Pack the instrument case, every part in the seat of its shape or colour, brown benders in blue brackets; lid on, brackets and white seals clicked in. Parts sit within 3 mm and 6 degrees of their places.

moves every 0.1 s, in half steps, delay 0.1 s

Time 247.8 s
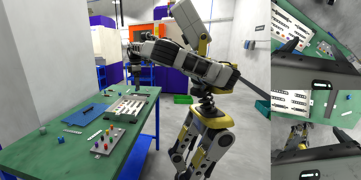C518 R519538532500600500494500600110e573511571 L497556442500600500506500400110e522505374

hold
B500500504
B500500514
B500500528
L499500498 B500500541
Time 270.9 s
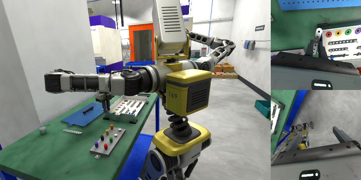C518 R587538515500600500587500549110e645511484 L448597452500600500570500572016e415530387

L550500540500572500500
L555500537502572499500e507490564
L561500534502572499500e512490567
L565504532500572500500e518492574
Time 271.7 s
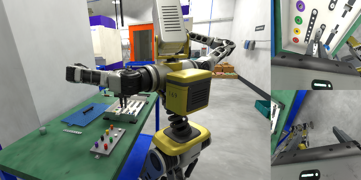C518 R587538516500600500587500549110e646511484 L474601468499600500596501474016e421528420

L507522504501512498500
L502508499
hold
hold
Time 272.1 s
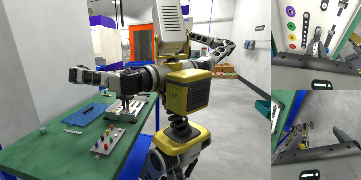C518 R587538515500600500587500549110e645511484 L476605469500600500594500466016e423531424

L498502501
L498508501
L500510500
L502510499
L500512500
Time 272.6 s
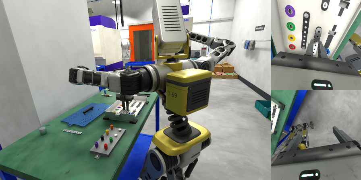C518 R587538515500600500587500549110e646511484 L476606469500600500594500466016e423532424

L500512500
L500508500
L500504500
L500502500
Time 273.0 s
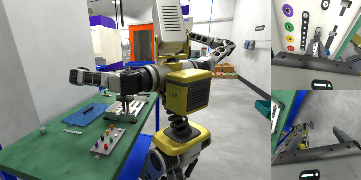C518 R587538515500600500587500549110e646511484 L476609468500600500594500466016e423533424

hold
hold
L500502500498500501514
L500502500498500501508
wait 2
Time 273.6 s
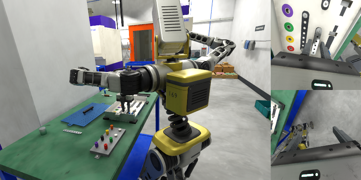C518 R587538515500600500587500549110e646511484 L476609468500600499594500466024e423533424

hold
hold
L493476496500494500500
L480452489500486500507
L449448472502472499500e477468436
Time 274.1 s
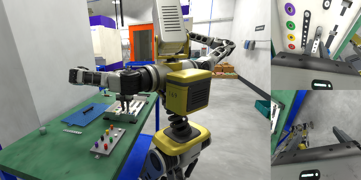C518 R587538516500600500587500549110e646511484 L475606468500600500595500469024e423532423

L420458455500460500500
L407472446500452500500
L402486443500446500500
L400496444498442501500
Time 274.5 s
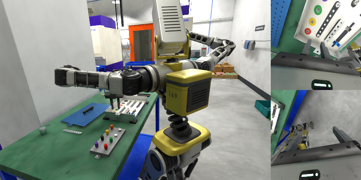C518 R587538515500600500587500549110e645511484 L457598458501600500600499501031e417528404

L400500444498440501500
L400500444499438502500
L400500444499436502500
L403500445500436500500
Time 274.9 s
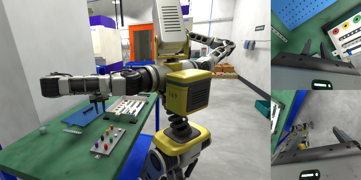C518 R587538515500600500587500549110e645511484 L435597446500600500589500546031e416531379

L402502443500438500500
L400504442499442502500
L400510444499444502500
L408526448500450500500
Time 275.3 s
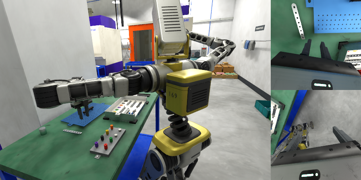C518 R587538515500600500587500549110e645511484 L413598433500600500559500581031e420535363

L417540454500460500500
L446546469501474502500
L476544486501484502500
L493526496
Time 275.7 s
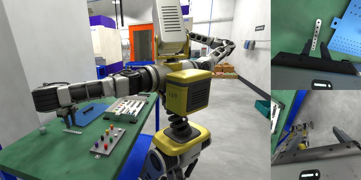C518 R587538515500600500587500549110e645511484 L399607424500600500535500594031e423536358

L498508501
hold
hold
L502516501
L501530502
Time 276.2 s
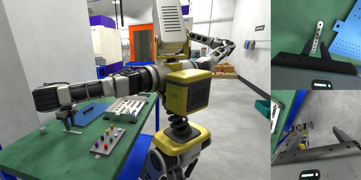C518 R587538515500600500587500549110e645511484 L398609424500600500533500594031e422536358

L500530500
L500524500
L500514500
hold
